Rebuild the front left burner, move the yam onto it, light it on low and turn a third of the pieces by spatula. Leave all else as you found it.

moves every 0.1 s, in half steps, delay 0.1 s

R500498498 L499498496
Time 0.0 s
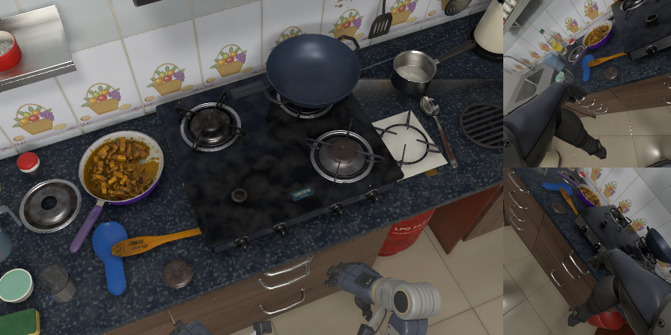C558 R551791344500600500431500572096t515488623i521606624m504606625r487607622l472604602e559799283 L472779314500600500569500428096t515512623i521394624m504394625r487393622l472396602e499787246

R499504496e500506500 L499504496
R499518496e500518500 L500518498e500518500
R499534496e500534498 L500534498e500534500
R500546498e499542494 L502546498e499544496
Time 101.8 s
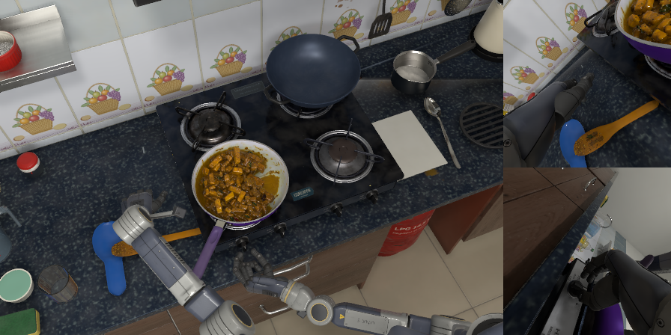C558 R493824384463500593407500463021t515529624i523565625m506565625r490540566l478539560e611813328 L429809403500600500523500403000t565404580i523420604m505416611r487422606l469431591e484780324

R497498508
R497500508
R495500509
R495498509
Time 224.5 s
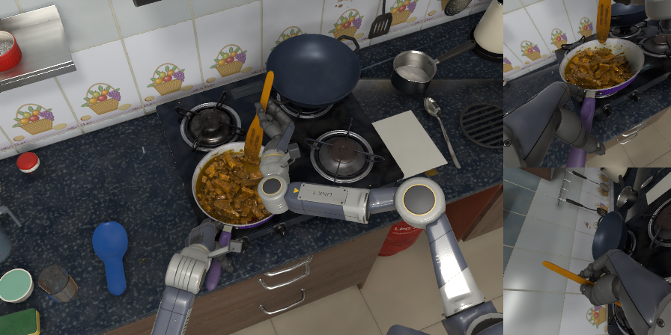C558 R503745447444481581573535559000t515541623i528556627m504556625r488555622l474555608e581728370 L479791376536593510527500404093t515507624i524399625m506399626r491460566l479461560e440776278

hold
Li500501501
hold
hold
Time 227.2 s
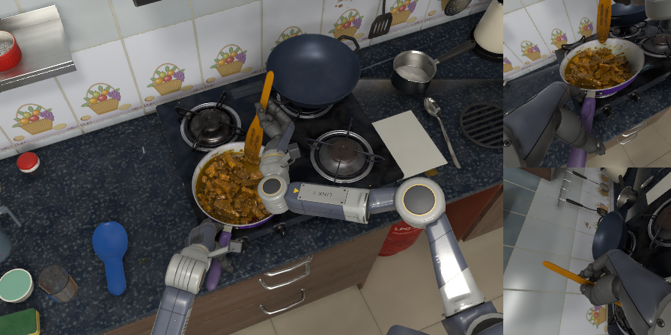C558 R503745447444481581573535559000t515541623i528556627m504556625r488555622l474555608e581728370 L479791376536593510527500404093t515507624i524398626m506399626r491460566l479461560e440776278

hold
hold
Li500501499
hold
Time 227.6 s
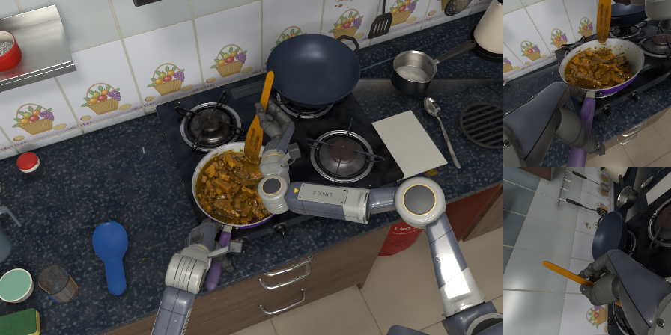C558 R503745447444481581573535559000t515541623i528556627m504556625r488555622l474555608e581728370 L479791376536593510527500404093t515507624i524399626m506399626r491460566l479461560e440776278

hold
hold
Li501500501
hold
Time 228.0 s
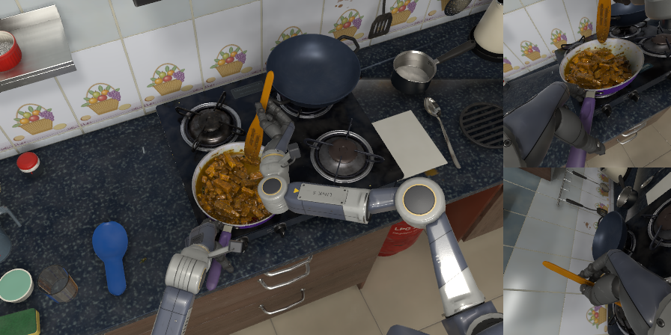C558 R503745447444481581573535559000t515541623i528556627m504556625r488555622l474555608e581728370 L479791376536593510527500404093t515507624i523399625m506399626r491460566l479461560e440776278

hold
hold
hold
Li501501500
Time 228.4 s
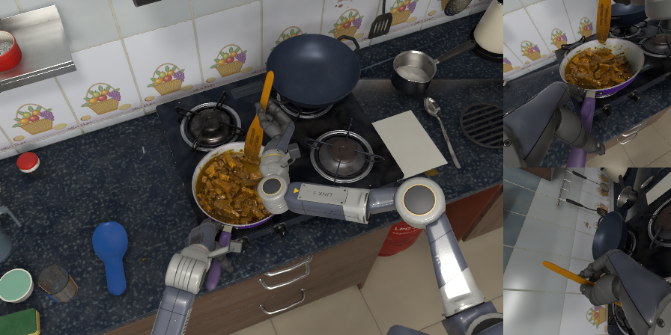C558 R503745447444481581573535559000t515541623i528556627m504556625r488555622l474555608e581728370 L479791376536593510527500404093t515507624i524399625m506399626r491460566l479461560e440776278

hold
hold
hold
hold
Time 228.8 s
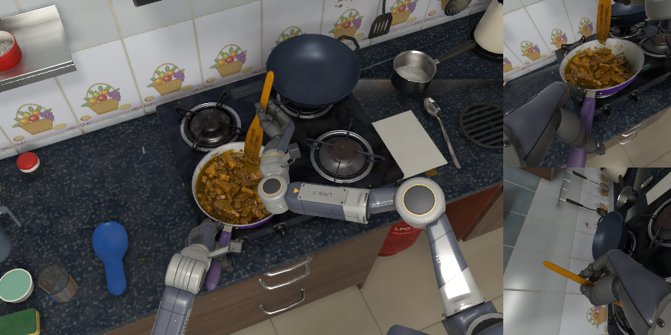C558 R503745447444481581573535559000t515541623i528556627m504556625r488555622l474555608e581728370 L479791376536593510527500404093t515507624i524399625m506399626r491460566l479461560e440776278

hold
hold
hold
hold
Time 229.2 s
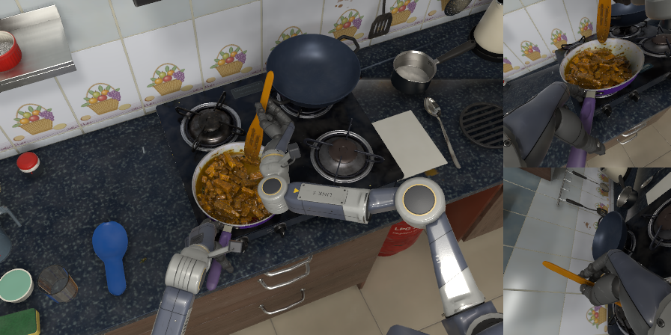C558 R503745447444481581573535559000t515541623i528556627m504556625r488555622l474555608e581728370 L479791376536593510527500404093t515507624i524399625m506399626r491460566l479461560e440776278

hold
hold
hold
Li500500501
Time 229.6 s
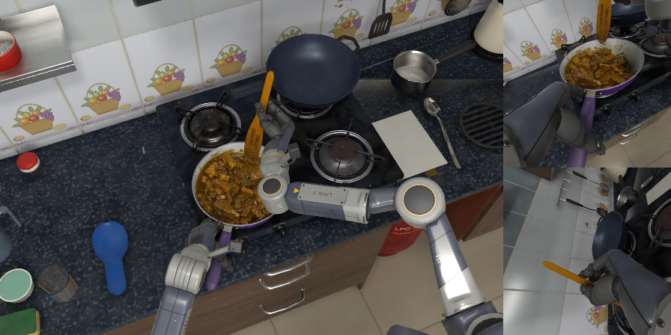C558 R503745447444481581573535559000t515541623i528556627m504556625r488555622l474555608e581728370 L479791376536593510527500404093t515507624i524399625m506399626r491460566l479461560e440776278

hold
hold
hold
hold
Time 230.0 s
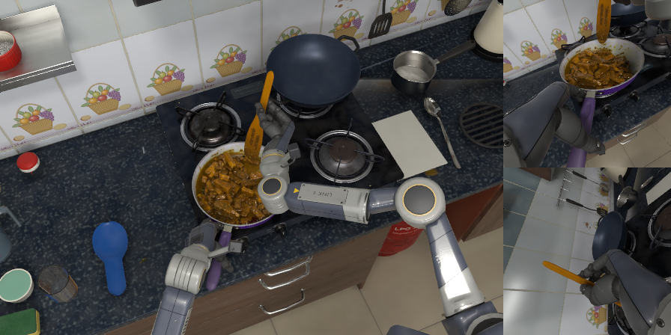C558 R503745447444481581573535559000t515541623i528556627m504556625r488555622l474555608e581728370 L479791376536593510527500404093t515507624i524398626m506399626r491460566l479461560e440776278

hold
hold
hold
Li500502500
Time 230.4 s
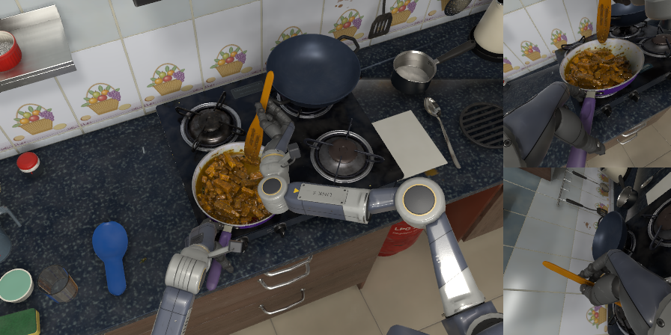C558 R503745447444481581573535559000t515541623i528556627m504556625r488555622l474555608e581728370 L479791376536593510527500404093t515507624i524398626m506399626r491460566l479461560e440776278

hold
hold
Li501501499
hold
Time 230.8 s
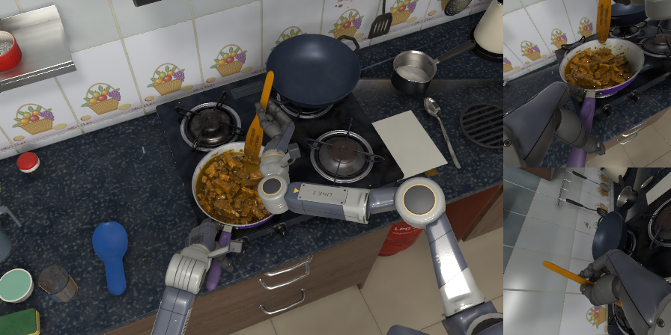C558 R503745447444481581573535559000t515541623i528556627m504556625r488555622l474555608e581728370 L479791376536593510527500404093t515507624i523400625m506399626r491460566l479461560e440776278

Li501500500
hold
hold
hold
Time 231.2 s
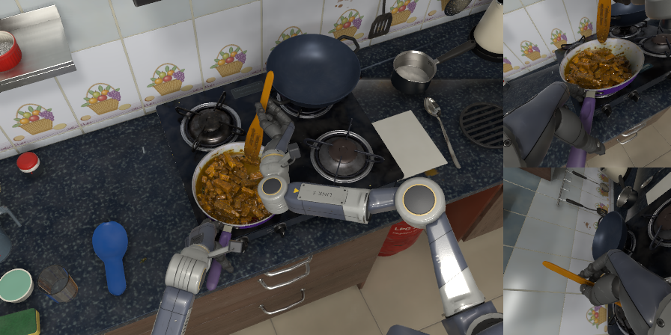C558 R503745447444481581573535559000t515541623i528556627m504556625r488555622l474555608e581728370 L479791376536593510527500404093t515507624i524399625m506399626r491460566l479461560e440776278

hold
hold
R503494524504492501500
R504490550508486501500
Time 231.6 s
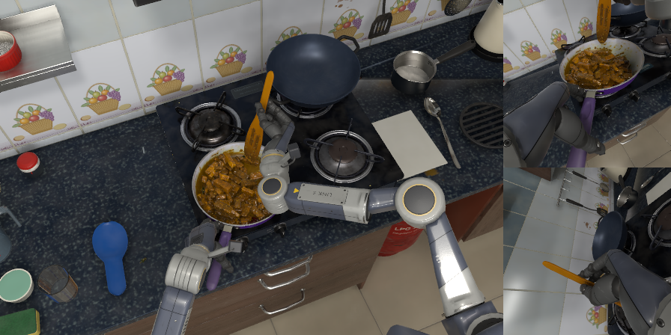C558 R503745447444481581573535559000t515541623i528556627m504556625r488555622l474555608e581728370 L479791376536593510527500404093t515507624i524399625m506399626r491460566l479461560e440776278

R506494560510486501500
R505504554508486501500 Li500500501
R506520531504490501500
R505532509
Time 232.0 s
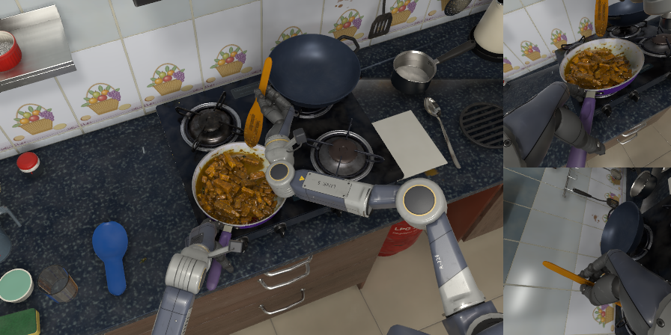C558 R502745458436475573566532568000t515541623i528556627m504556625r488555622l474555608e582731371 L479791376536593510527500404093t515507624i524399625m506399626r491460566l479461560e440776278

R504532499
R504526498
R501532492
R494540487 Li501501500
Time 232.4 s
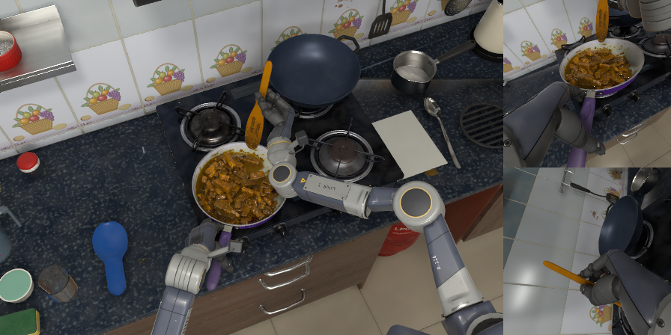C558 R503751460435475572564532570000t515541623i528556627m504556625r488554622l474554608e582735372 L479791376536593510527500404093t515507624i523398626m506399626r491460566l479461560e440776278

R490538483 Li501501499
R487528479m501498500 Li501499499
R487522476i495487496m501497500e479508493 Li501497498
R484518474498500502500m501496499e481506494 Li501496497e498494502
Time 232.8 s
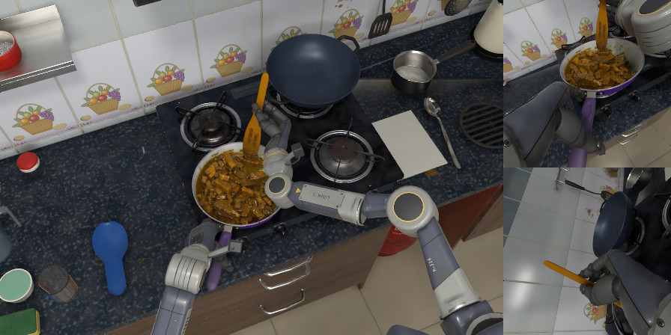C558 R500759457435475572565532569000t515541623i529557627m504556626r488553622l474554608e579740371 L479791376536593510527500404092t515507624i523401626m506399626r491460566l479461560e440776278

R482514472494500503500m500495498r500497498 Li502495497
R480510472492500503500t501526486i494485495m500494496r500498499
R483504476491500505500m499493495l501498499
R481506476489498507500 Li501498499
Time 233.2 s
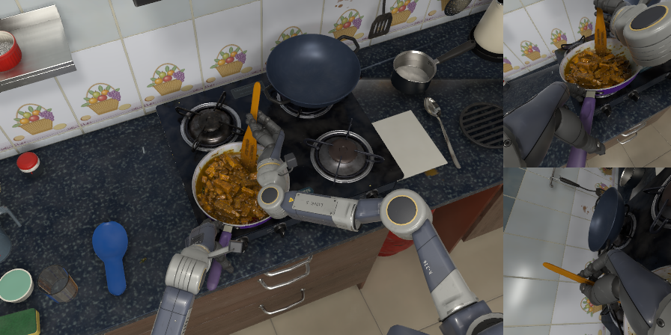C558 R496762451436476573564535568000t516543622i529557628m504556626r488553622l474555608e576740370 L479791376536593510527500404094t515507624i524398624m506399626r491460566l479461560e440775278

R483508476489498507500m500498499
R483510478489498506500m502497499 Li501498500
R481504474i494487496m502495499l500493498 Li501499501
R480496470m502493497
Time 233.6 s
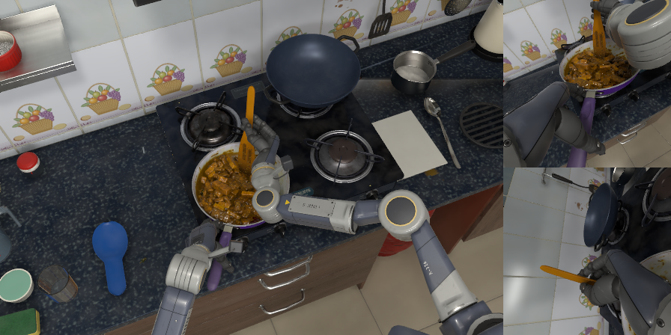C558 R493763448437478574562542566000t516543622i530557627m504556626r488554622l475559609e575740370 L479791376536593510527500404093t515507624i524398624m506399626r491460566l479461560e440775278

R480492468496500502500t501525487m501491496 Li501498500
R478488469i495488496m500490494
R480480470
R489476479m498498498
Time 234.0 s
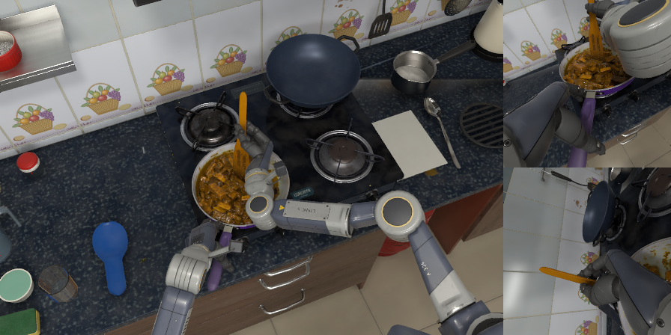C558 R489761442436479574562543566000t516543622i529557627m505556626r488554622l474559609e572739368 L479791376536593510527500404093t515507624i524399625m506399626r491460566l479461560e440775278

R506490499i494486495r500499500l500497499
R518506518m499498498
R523520525m500496498
R521526521i495487496m501494497 Li500499500
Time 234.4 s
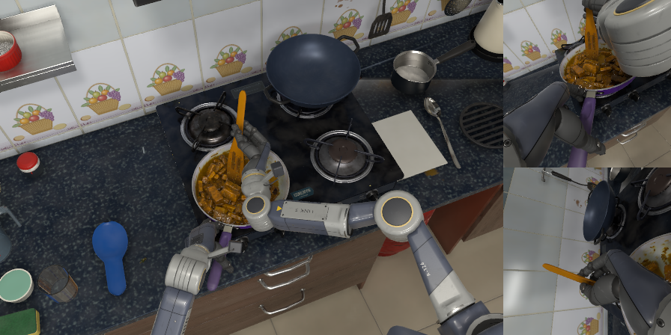C558 R488759442437479574562544565000t516543622i530558627m503556625r488552622l474556608e573738369 L479791376536593510527500404093t515507624i524398625m506399626r491460566l479461560e440775278

R506516503m502493497l501496499
R492502483 Lt500501500
R484494472
R484492472m500499500
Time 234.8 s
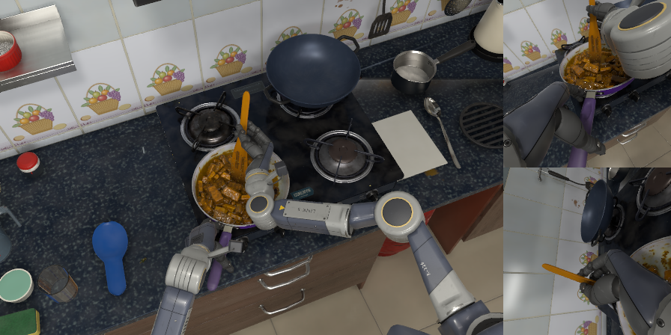C558 R489763443437479574562544565000t517543622i530558627m504555626r488552622l475557609e573740369 L479791376536593510527500404094t515508624i523399625m506399626r491460566l479461560e439775278

R484486474m499497499l501494498 Lt500499500i501499500
R485482476e485490492
R485478478m500494497e485484490 Lt499499500
R487476479m501493496e485488492
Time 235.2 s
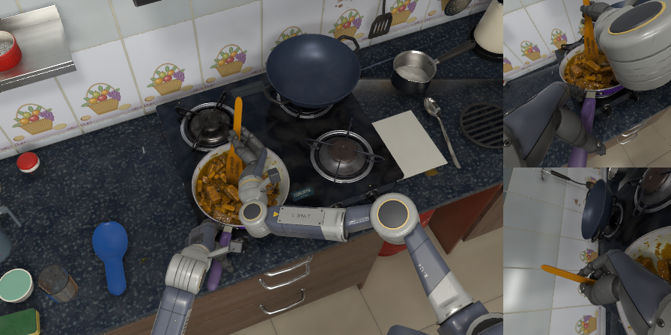C558 R485760437437479574562543565000t516543622i530557627m503556626r488553622l475558609e569738367 L479791376536593510527500404093t516508624i524399626m506399626r491460566l479461560e440775278

R492472487m501492496
R501462496
R508452501
R513442504498498502500
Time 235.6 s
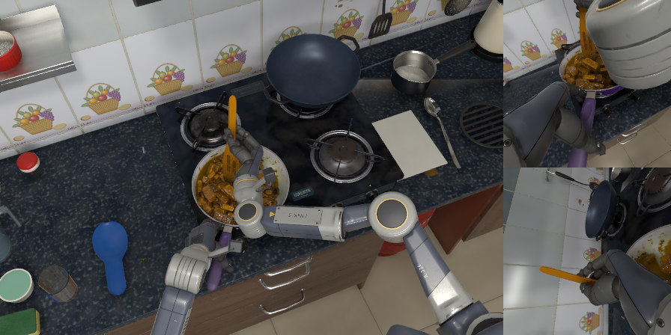C558 R484755436436479574562543566000t516543622i530557627m503555626r488554622l475559609e569735367 L479791376536593510527500404093t515508624i524399626m506399626r491460566l479461560e440775278

R514444514500490500500
R516458526502480500500m501499499l501495499 Li501499499
R514478526504478499500i495488496
R512490519504480499500m502499499
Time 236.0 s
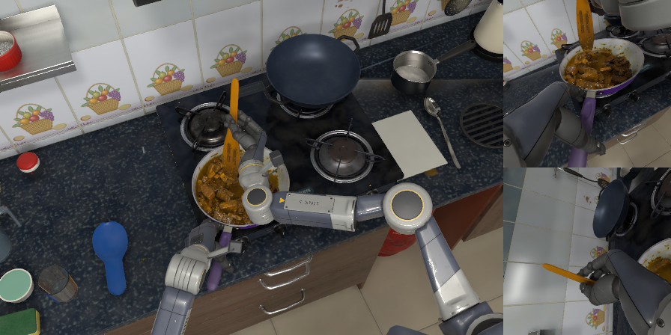C558 R485744439431478569557543570000t517543622i531558627m504555626r488552622l475556608e576729369 L479791376536593510527500404094t515507624i524398625m506399626r491460566l479461560e440775278

R507498509502488498500m501497498l501495498
R504498501m501495497
Ri493487496m499494497
hold
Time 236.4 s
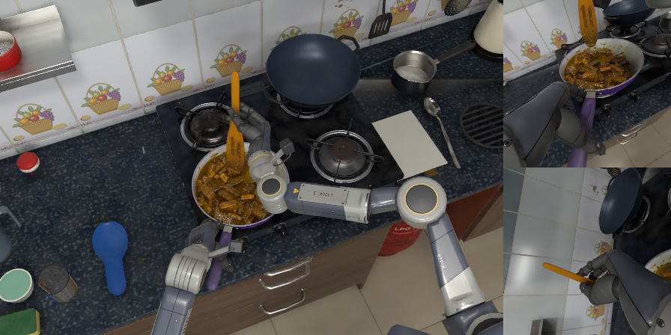C558 R486743441424478562550541576000t517543622i532558627m505556626r488552622l476556608e581728370 L479791376536593510527500404093t515508624i524399625m506399626r491460566l479461560e440775278

Rm498497500
Rl501495498 Li500499500
Rm499496499
Rm501496498
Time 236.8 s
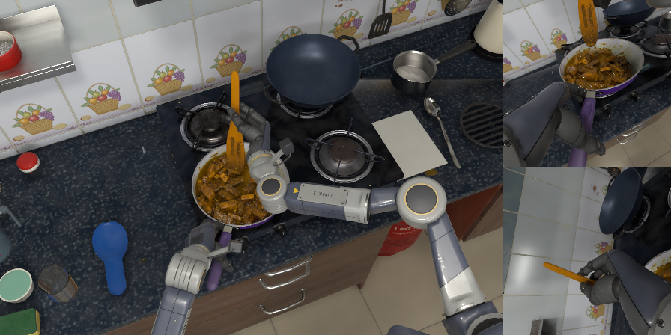C558 R486743441424478562550541576000t517544622i531559628m503555626r488552622l475555608e581728370 L479791376536593510527500404093t515508624i524399625m506399626r491460566l479461560e440775278

Rm502496497
hold
hold
Rm500500499
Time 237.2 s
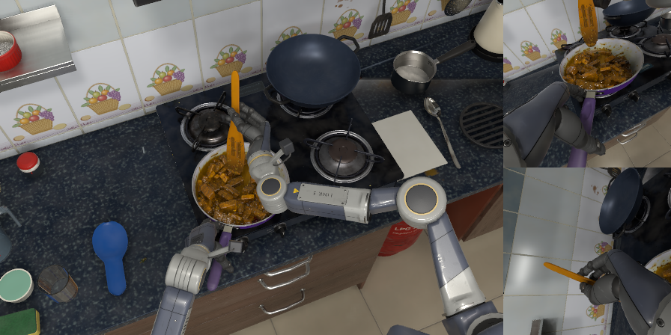C558 R486743441424478562550541576000t517544622i531559628m504554625r488551621l476555608e581728370 L479791376536593510527500404093t515508624i524399625m506399626r491460566l479461560e440775278

hold
hold
Ri495488496m499497499
Rm500496499
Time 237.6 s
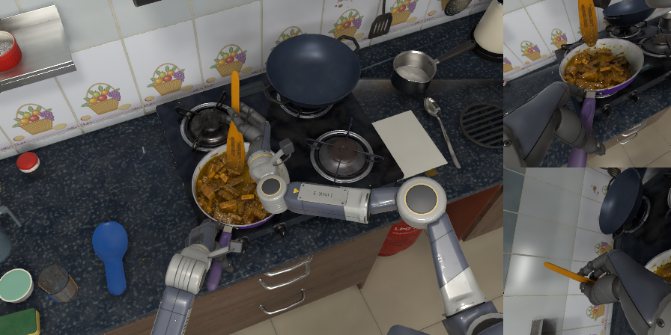C558 R486743441424478562550541576000t517544622i531559628m504556625r488551621l476555608e581728370 L479791376536593510527500404093t515508624i524399625m506399626r491460566l479461560e440775278

Rm500495499
Lt500499500i501500500
hold
hold
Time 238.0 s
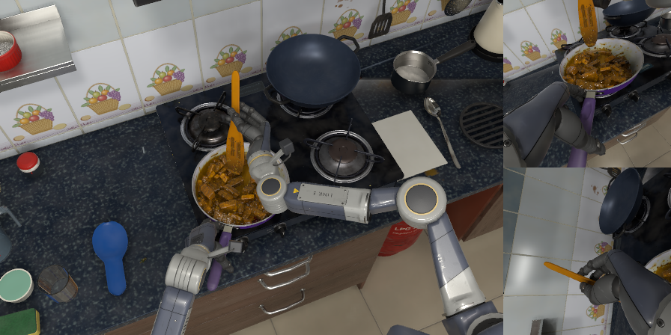C558 R486743441424478562550541576000t517544622i531560627m503554626r488551621l476555608e581728370 L479791376536593510527500404093t515507624i524399625m506399626r491460566l479461560e440775278

R510494452513496504500
R519490411523494507500
R519492411521494505500e510488501 Li500499500
R511494432517496504500e502490498 Lt500499500
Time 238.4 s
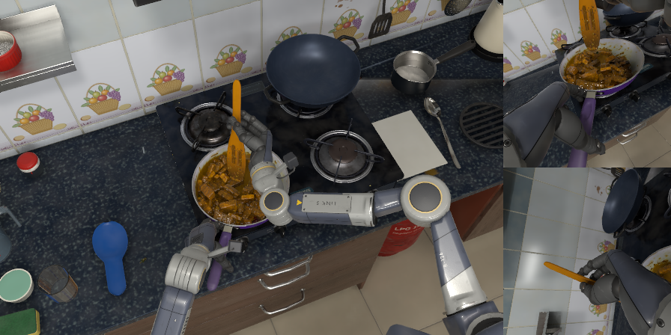C558 R488742432424472558548535580000t517544622i531560627m503554626r488551621l476555608e584727371 L479791376536593510527500404092t515507624i524399625m506399626r491460566l479461560e440775278

R509496442515498504500 Lt500499501
R509496444515496504500 Lt500501500
R511496444515496504500
R513498444515498504500
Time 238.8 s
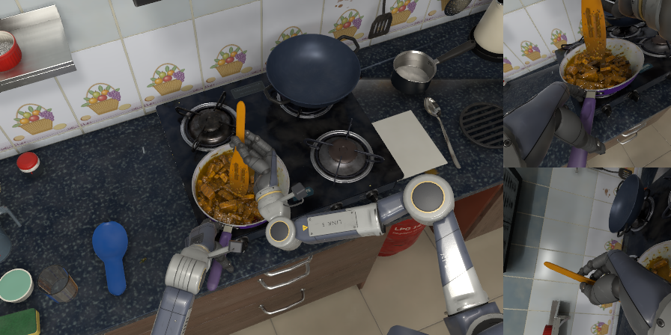C558 R489741418423463552544527585000t517544622i531560627m503554626r488551621l476555608e585726371 L479791376536593510527500404093t515507625i524399625m506399626r491460566l479461560e440775278

R511500442515496504500
R511502442513496504500
R510514450511498505500
R509528461508498503500
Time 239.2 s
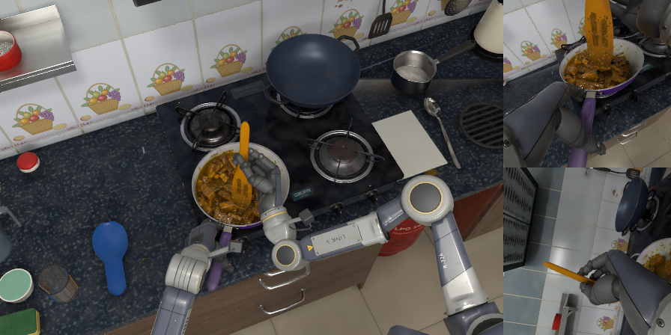C558 R491741405423456546542520589000t517544622i531560627m503554626r488551621l476555608e584727371 L479791376536593510527500404093t515507624i524399625m506399626r491460566l479461560e440775278

R505532479506498501500
R503528494
R502526500
R502530502
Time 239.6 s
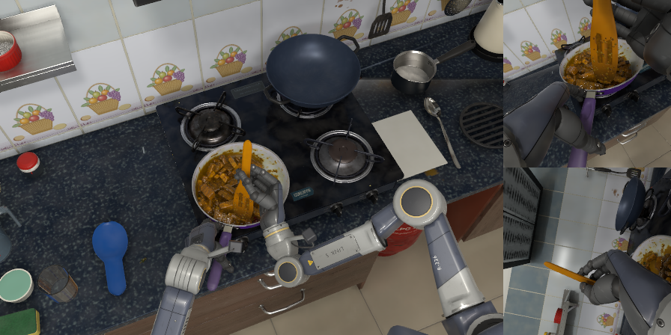C558 R492748400423453543541516590000t517544622i531560627m503554626r488551621l476555608e581732371 L479791376536593510527500404093t515507624i524399625m506399626r491460566l479461560e439775278

R503532508498500500500
R502532514496500501500
R503530520494500503500 Li501500500
R503530526490500503500
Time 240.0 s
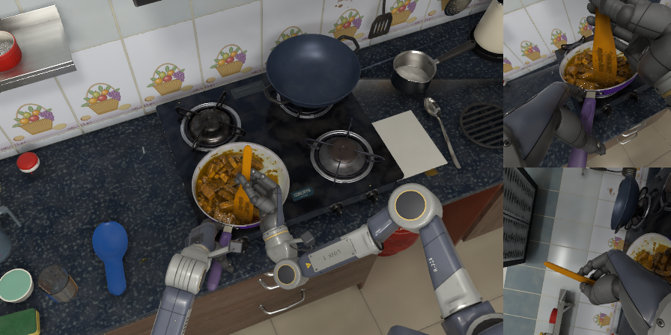C558 R492754402423454544541517590000t517544622i531560627m503554626r488551621l476555608e580736371 L479791376536593510527500404093t515507624i524399625m506399626r491460566l479461560e439775278

R505526536488500502500
R508520543486500502500
R512516549486500504500e515498504
R517512554486500504500m501501499e521496505
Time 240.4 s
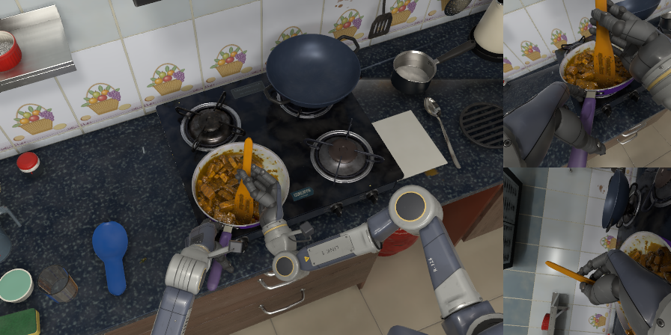C558 R492760410424456547540525588000t518544622i531561628m503553626r488551621l477553607e582739372 L479791376536593510527500404093t515507624i524399625m506399626r491460566l479461560e440775278

R520508558486500502500m501503499l500499500
R520506558486500502500m502504499
R519504556486500504500m502503500
R519504554486500504500m500501501
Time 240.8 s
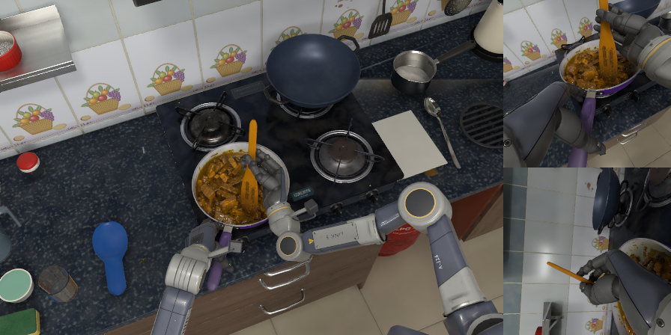C558 R495763423425460552539536585000t517545622i532561628m505556624r488551621l476552607e587738373 L479791376536593510527500404093t515507624i524399625m506399626r491460566l479461560e440775278

R516500546492500501500i494486496m499498501 Lt499500500i499500500
R515492538
R515484534
R514478532
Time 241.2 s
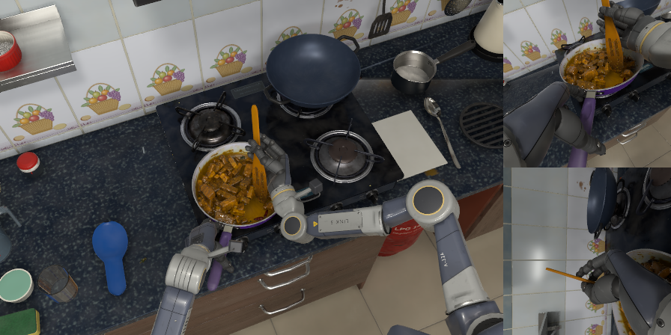C558 R498763433426462555539542582000t516546621i532561628m505555625r488551621l476552607e590738374 L479791376536593510527500404094t515508624i523399625m506399626r491460566l479461560e440775278

R511472521
R507464507 Li501500500
R506450501
R506440501500502500500
